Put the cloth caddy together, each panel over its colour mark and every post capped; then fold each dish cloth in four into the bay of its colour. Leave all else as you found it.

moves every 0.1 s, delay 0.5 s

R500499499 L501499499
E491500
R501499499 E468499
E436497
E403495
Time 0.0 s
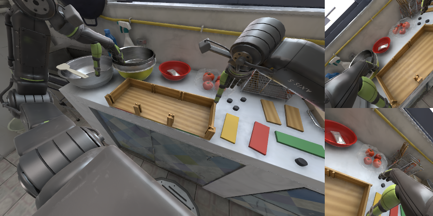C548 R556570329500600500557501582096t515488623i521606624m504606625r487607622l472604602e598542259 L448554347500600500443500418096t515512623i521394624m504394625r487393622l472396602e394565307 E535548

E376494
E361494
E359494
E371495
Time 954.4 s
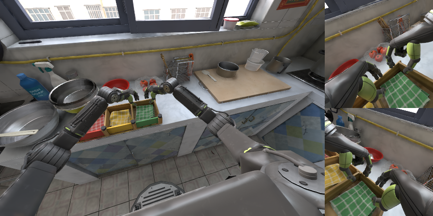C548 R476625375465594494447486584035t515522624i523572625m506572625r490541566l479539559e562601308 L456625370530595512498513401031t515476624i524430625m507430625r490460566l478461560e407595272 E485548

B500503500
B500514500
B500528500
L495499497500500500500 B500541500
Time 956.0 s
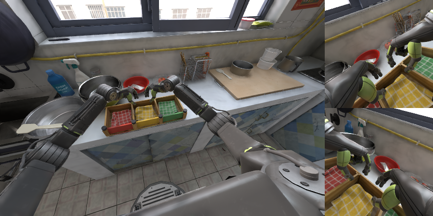C548 R478624376466594493447487584035t515522624i523572625m506572625r490541566l479539559e564601309 L456624370530595512498513401035t515478624i524428625m507428625r490460566l478461560e409595273 E485548

hold
hold
hold
R506497498
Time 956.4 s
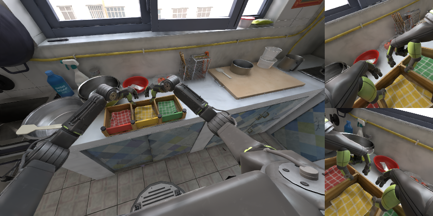C549 R476624376465593493447487584035t515522624i523572625m506572625r490541566l479539559e561601309 L455624370530595511498513401035t515478624i524428625m507428625r490460566l478461560e406595272 E485548

R512495497
R519492496
R524490495
R527490495 L502500498499499502500
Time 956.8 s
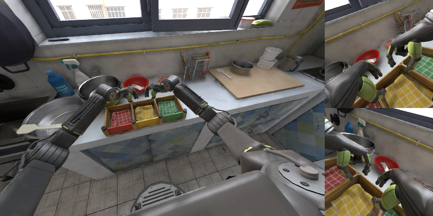C548 R477624376465593493447487584035t515522624i523572625m506572625r490541566l479539559e561601309 L455624370530595511498513401035t515478624i524428625m507428625r490460566l478461560e407595272 E485548

R528491496 L503502497497498505500t500504501i500496500m500497500
R529490496 L506503495496497508500
R528490496500500500500 L507505494495495510500t500506500i500494500m500495500
R528490495 L508505493494495510500
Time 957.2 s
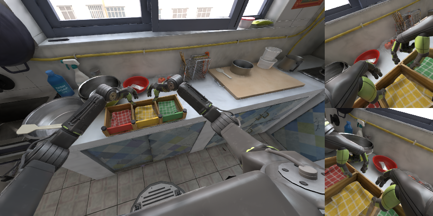C548 R484621374465593493447486584035t515522624i523572625m506572625r490541566l479539559e568600308 L455624370530595511498513401035t515478624i524428625m507428625r490460566l478461560e407595272 E485548

R526491494 L507506493493495511500t500504500i500496500m500495500
R520492496 L506506493493495511500t500504500i500497500
R513494497 L506506493494495511500t500505500i500496500m500495500
R507496498 L505506494494495510500
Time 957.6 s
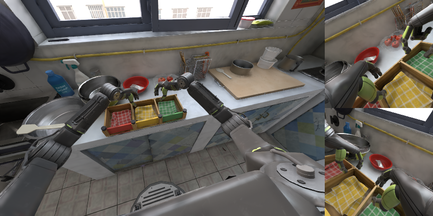C548 R496618373465593493448486584035t515522624i523572625m506572625r490541566l479539559e578599305 L457626368519598507502507400043t515482625i524424625m507424625r490460566l478461560e409593275 E485548

L504507495495496508500t500502500
L503509497496498504500
R498499499 L500512498
L499512498498500500500
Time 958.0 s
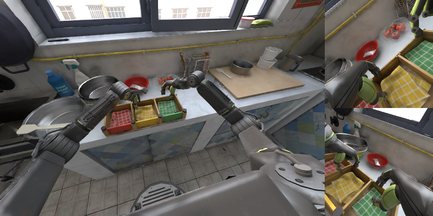C548 R505615372465593493448486584035t515522624i523572625m506572625r490541566l479539559e584598303 L459629365503600498509498400053t515487624i524419625m507419625r490460566l478461560e415591279 E485548

L499511498498500500500
L500508498498500500500
L500507498498500500500
L500506497498500499500
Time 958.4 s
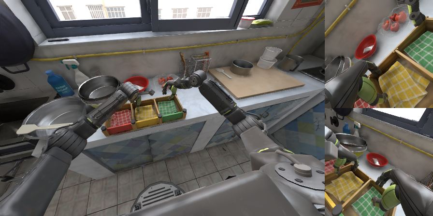C548 R506615372465593493447486584035t515522624i523572625m506572625r490541566l479539559e585598302 L460633364496600492513492401057t515490624i524418625m507417625r490460566l478461560e420591281 E485548

L501505496
L500504495498500500500
L500503494498500500500
L501503494498500500500
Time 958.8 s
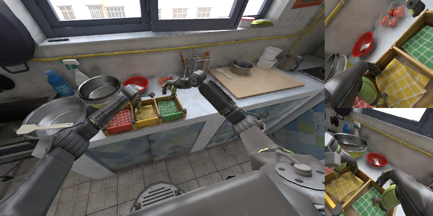C548 R505615372465593493447486584035t515522624i523572625m506572625r490541566l479539559e585598302 L460638364496599488513489401057t515490624i524418625m507417625r490460566l478461560e421592281 E485548

L501503494498500500500
L501503495498500499500
L501503495498500499500
L501502495
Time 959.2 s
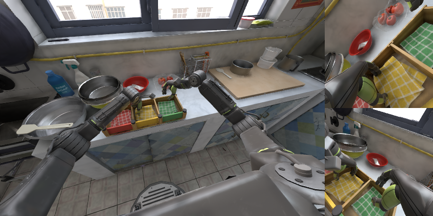C548 R505615372465593493447487584035t515522624i523572625m506572625r490541566l479539559e585598302 L460640362497599485513486402057t515490624i524418625m507417625r490460566l478461560e422593281 E485548

L500501496499500500500
L499500498
hold
hold
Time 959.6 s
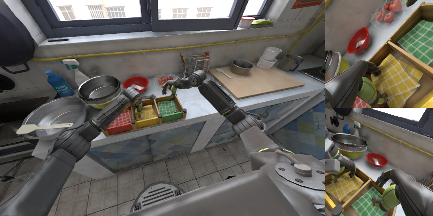C548 R505615372465593493447487584035t515522624i523572625m506572625r490541566l479539559e585598302 L461642360497598482513483402057t515490624i524418625m507417625r490460566l478461560e422594281 E485548

hold
hold
hold
L499499498
R498499498
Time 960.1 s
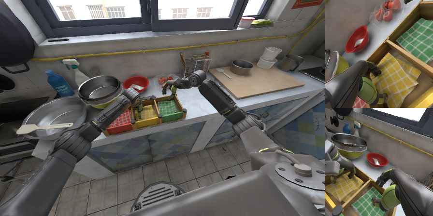C548 R505615372465593493447487584035t515522624i523572625m506572625r490541566l479539559e585598302 L461642359497598482513482402057t515490624i524418625m507417625r490460566l478461560e422594281 E485548

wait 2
R500498499
hold
L499499498
L499499497
L499499496
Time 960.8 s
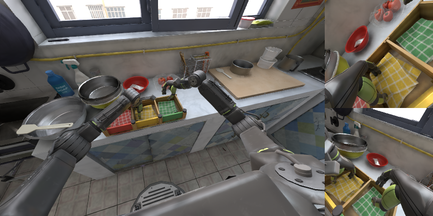C548 R505614372465593493447487584035t515522624i523572625m506572625r490541566l479539559e585598302 L461642359497598481513482402057t515490624i524418625m507417625r490460566l478461560e422594280 E485548

L500500496
L501500496
L501499495t500498500i500501500
L500499495499499500500t500493500i500503500m499503500r500500499l501500499
L500500495t500499500i500501500m499500500r500500499l501500500
L501500496t500493500i500503500m500504500l500500499
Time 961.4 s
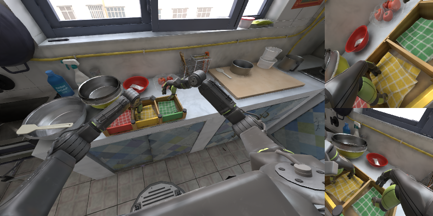C548 R505614372465593493447487584035t515522624i523572625m506572625r490541566l479539559e585598302 L461643358497598482513482402057t515490624i524418625m507417625r490460566l478461560e421595280 E485548

L500499496499500500500t500501500i500501500m501500500r500500501l500500501
L500499496t500495500i500503500m500503500r500499500l500500499
Lt500502500i500501500r500500501l500500501
Lt500501500
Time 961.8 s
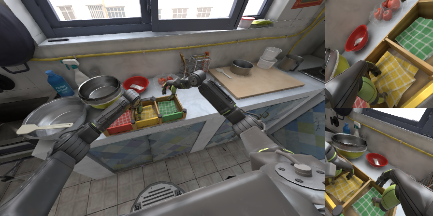C548 R505614372465593493447487584035t515522624i523572625m506572625r490541566l479539559e585598302 L462643357497598481514481403052t515486624i524419625m506418625r490460565l479461559e421595279 E485548

hold
hold
L500499498
L500498497499500499500t500497500i500503500m500504500
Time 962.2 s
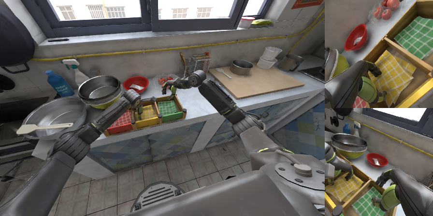C548 R505614372465593493447487584035t515522624i523572625m506572625r490541566l479539559e585598302 L462643356497598480514480403047t515484624i524422625m506421625r490460566l479461559e421595279 E485548

L501499496498500499500t501493499m500503499r500500499l500500499
L501499496498500500500t500496500i500505500m500504500
L501499495498500500500t500496500i500505500m500505500
L501499495498500500500l501500500
L500499496498500500500t500492499i499504499m500503499l501500500
L500499497t500501500i500501500m501500500r500500501e500496502
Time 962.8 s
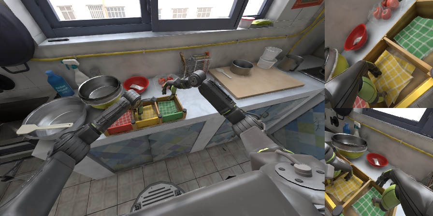C548 R505614372465593493447487584035t515522624i523572625m506572625r490541566l479539559e585598302 L462643355498598479514479403045t515483624i524423625m506423625r490460566l478461560e421595279 E485548

Lt500501500m500500501
Lm500500501
Li500499500
hold
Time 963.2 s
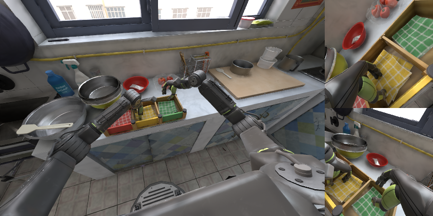C548 R505614372465593493447487584035t515522624i523572625m506572625r490541566l479539559e585598302 L463643354498597476514476404035t515478624i524429625m506428625r490460566l479461559e422595279 E485548

L500499498i500501500m500501500
L500499498499500499500t500494500i500504500m500504499r500500499
L501499497498500499500t500496500m500504500
L501499497498500500500t500495499m500503499
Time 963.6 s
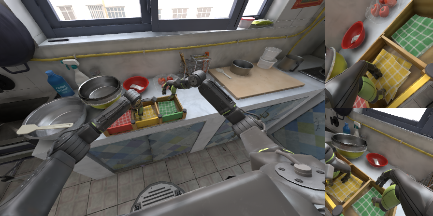C548 R505615372465593493447487584035t515522624i523572625m506572625r490541566l479539559e585598302 L463643353498597475514475404034t515478624i524429625m506428626r490460566l479461559e421595280 E485548

L501498497498500500500t501486497i499507499m500508498r500500498l500500498
L500496497t500497499i500502499m500502499r500499500l500501500
L499493498t501492498i499505499m500504499r500499498l500500499
L499488500501500500500t499508502i500496501m500496502r500500501l500500501
L499484502503500500500l500500501
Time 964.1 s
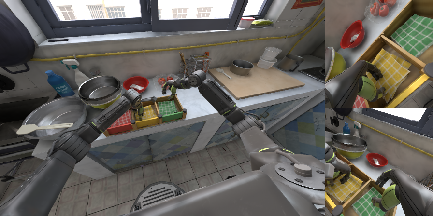C548 R505615372465593493447487584035t515522624i523572625m506572625r490541566l479539559e585598302 L463643353499596473514473405026t515473624i524432625m506432625r490460566l479461559e422595280 E485548

L497482503504500500500
L495480503504500500500m500499500r500500501
L494478503505501498500
L492476501506502496500t500504500i500496500m500496500
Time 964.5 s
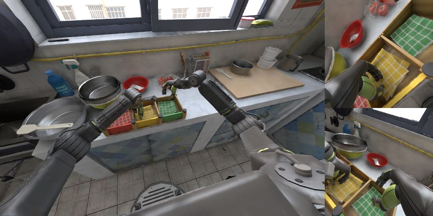C548 R505615372465593493447487584035t515522624i523572625m506572625r490541566l479539559e585598302 L464641352499596472514472405015t516466622i523436625m506436624r490459564l479461558e421594280 E485548

L490476500507503493500m500496500
L488476498508504491500t500505500i500495500m500495500
L487476498509504490500t500504500
L487476498509504490500t500504500i500497500m500496500
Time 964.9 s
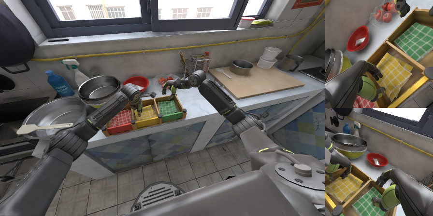C548 R505615372465593493447486584035t515522624i523572625m506572625r490541566l479539559e585598302 L462633354499598478513479403026t515474624i523432626m506433625r490460566l479461559e418592280 E485548

L488479498508503491500
L491483499506502493500
L495491499503502496500
hold
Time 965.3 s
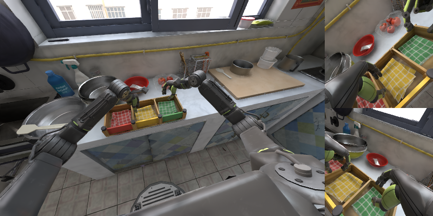C548 R505615372465593493447486584035t515522624i523572625m506572625r490541566l479539559e585598302 L458623355510599490506489401036t515479624i523427626m506428626r490460566l479461559e410592276 E485548

L500499499
hold
hold
hold
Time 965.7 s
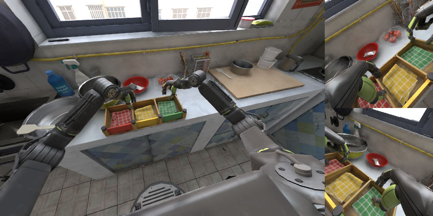C548 R505615372465593493447486584035t515522624i523572625m506572625r490541566l479539559e585598303 L455616355520598498501498400041t514481624i523425626m506425626r490460566l479461559e404593272 E485548

R500498496 L498498495e495498498
R501498492500501499500t500495500i500505500m500505500 L496496491501499500500t501505500i500495500m500496500
R503496485500501498500 L492494485
R505494480500501498500t500495500i500505500m500505500 L490493479t500505500i500495500m500496500
R506492478500502498500t500494500i500505500m500505500 L488492475501499499500t500505500i500495500m500495500
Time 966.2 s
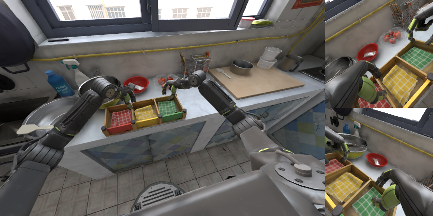C548 R505615372465593493447487584035t515522624i523572625m506572625r490541566l479539559e585598302 L455616355520598498501498400041t514481624i523425626m506425626r490460566l479461559e404593271 E485548

R506492477499502497500t500495500i500505500m500505500 L487492473t500505500i500495500m500495500
R506493477499502497500t500493500i500507500m500507500 L487493472500498500500t500507500i500494500m500493500
R505492477499502498500m500504500 L489493473t500505500
R506492477500502497500t500492500i500507500m500507500 L489493473500499500500t500507500i500494500m500494500
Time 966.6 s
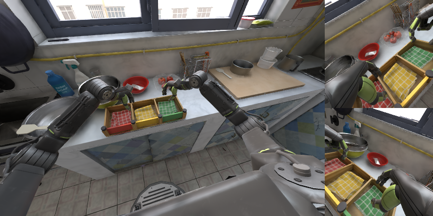C548 R507613367467594494448487585045t515517624i524577625m506577625r490541566l479539559e588598300 L452614349520598499502499400050t515486624i523421626m506421626r490460566l479461559e399593267 E485548

R506493476500502497500t501495500i500504500m500504500 L488492473501499500500i500495500m500495500
R505493477499502497500t501492500i500508500m500508500 L487493473501499500500t500507500i500493500m500493500
R505493478t500495500i500505500m500505500 L487492473501499500500t500505500i500495500
R506493478499501498500t500492500i500508500m500508500 L487492473t500507500i500493500m500493500
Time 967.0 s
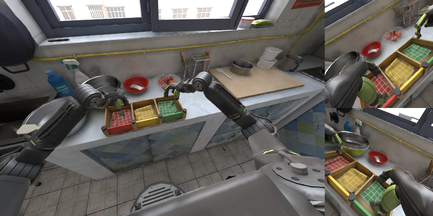C548 R510610357470595494451490587059t514510624i524584625m506584625r490541566l479539559e594597298 L447611338520598501505500400063t515492624i523414626m506414626r490460566l479461559e392594260 E485548

R506493477499502497500t500495500i500504500m500505500 L487491474500499500500t500506500i500494500m500494500
R506493477499502497500t500492500i500507500m500508500 L488492474500499500500t500506500i500494500m500493500
R506493477499502497500t500495500 L488492473501499500500t500506499i500495499m500494499
R506493477499501497500t500492499i500506500m500509500 L489493474501499500500t500506499i500495499m500493500
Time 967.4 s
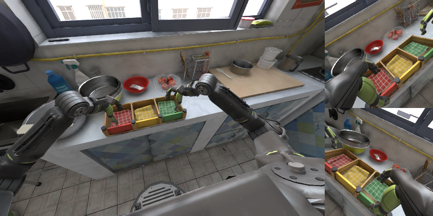C548 R513608347474596494453492588076t515501624i524593626m506592625r490541566l479539559e598595295 L441608326520598503506502400080t515501624i523406626m507406626r490460566l479461559e385593250 E485548

R505494479500501498500i500506499 L490493476500499500500i500497499
R504496485500501498500 L492495482500499500500
R503497490 L495496489
L498498495
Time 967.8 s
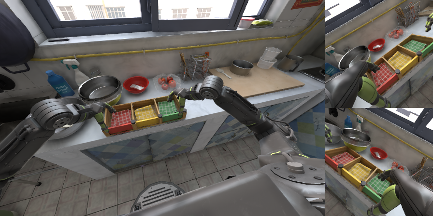C548 R515605339477597494456495589093t515493624i524600626m507600625r490541566l479539559e602593293 L436605316520598505508503400095t515508624i524398625m507398626r490460566l479461559e378590240 E485548

R501499498
L500499499
hold
hold
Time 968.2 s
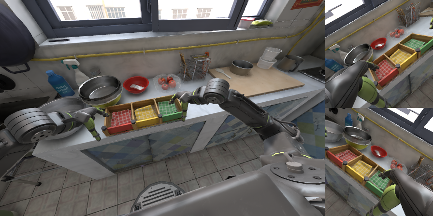C548 R517604332480598495457496590096t515488623i524606624m507606625r490541566l479539559e604591293 L433603309520598506509504401096t515512623i524395625m507393626r490460566l479461559e375587232 E485548

hold
hold
hold
hold
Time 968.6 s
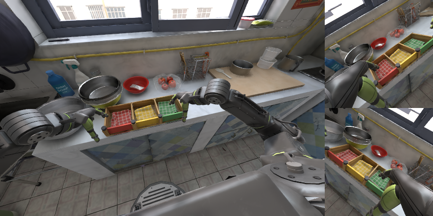C548 R517604332480598494457496590096t515488623i524606624m507606625r490541566l479539559e604591292 L433603308520598505509504400096t515512623i524395624m507393626r490460566l479461559e374587232 E485548

hold
hold
hold
hold
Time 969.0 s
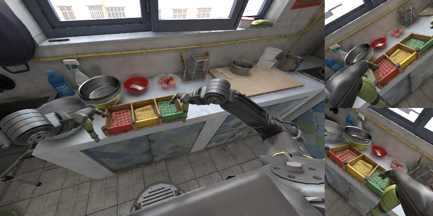C548 R517604332480598494457496590096t515488623i524606624m507606625r490541566l479539559e604591292 L433603308520598505509504400096t515512623i524395624m507393626r490460566l479461559e374586232 E485548

hold
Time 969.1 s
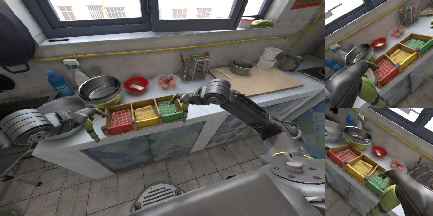C548 R517604332480598494457496590096t515488623i524606624m507606625r490541566l479539559e604591292 L433603308520598505509504400096t515512623i524395624m507393626r490460566l479461559e374586232 E485548

hold
R501499499
hold
hold
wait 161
done
